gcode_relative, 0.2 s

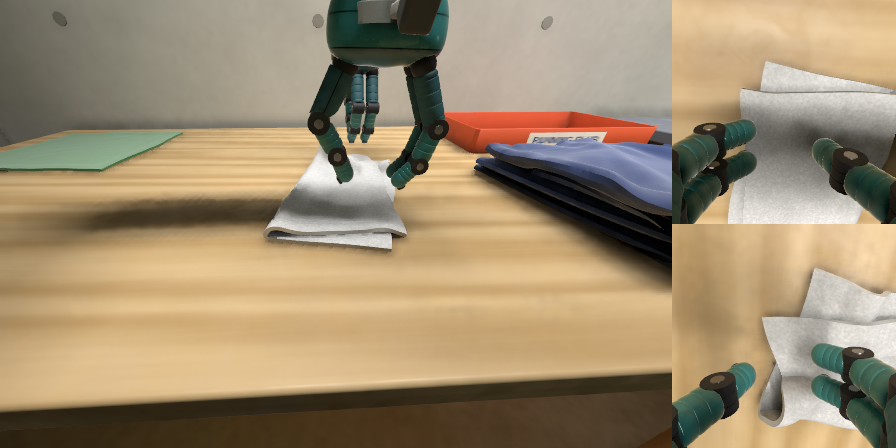R 659 -33 58, -2 5 -100, -98 -18 1, 35, tips 0 -27 145, 12 25 147, -12 25 147. L 431 -36 68, 1 2 -100, -2 100 2, 35, tips 0 27 146, 12 -26 147, -12 -25 147. Base. Head 0 32. Camera 188 0 154, 85 0 -53, 0 -100 0

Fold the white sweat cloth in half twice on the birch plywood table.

T1 G91 G1 X0.2 Y0.7 Z-9.8 A1.0 B0.7 C1.0 S35.2
T2 G91 G1 X-6.2 Y-17.2 Z-16.1 A0.7 B0.3 C-0.9 S35.1
